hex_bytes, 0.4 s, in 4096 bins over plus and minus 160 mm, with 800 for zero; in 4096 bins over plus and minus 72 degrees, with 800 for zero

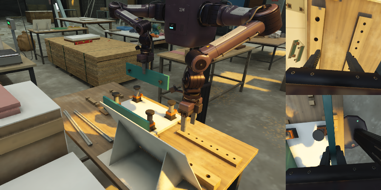R 20 406 1253, 0 100 0, 74 0 67, 14. L 200 472 725, 0 100 0, 68 0 73, 68. Base. Camera 625, 0 42 91, 100 -1 0

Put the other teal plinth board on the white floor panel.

624802821800800800FEF8078027FD800800800624800800800
